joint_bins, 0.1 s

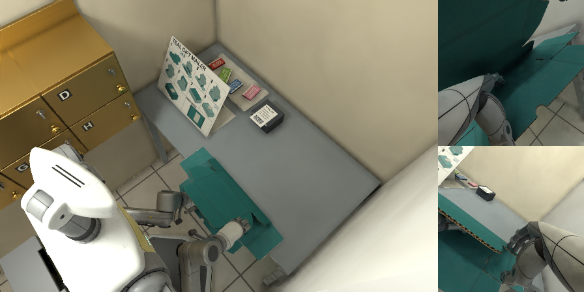R joints -12 25 -50 136 -29 -78 50, 383 -146 925, 19 1 -98, 98 1 19, 50, tips 13 18 134, 25 84 135, 6 84 135, -11 84 131. L joints -16 13 -48 107 -28 -44 41, 388 40 776, 17 -12 -98, -94 27 -19, 104, tips 6 40 114, 25 -142 112, 6 -144 111, -12 -144 108. Torso joints 855. Base. Camera 184 -332 2146, 29 37 -89, 76 -64 -2

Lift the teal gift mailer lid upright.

128 128 128 128 128 128 128 123 128 128 128 128 127 128 128 128 128 128 128 128 128 128 128 128 128 128 128 255 128 128 128 128 128 128 128 128 128 128 128 128 128 128 128 128
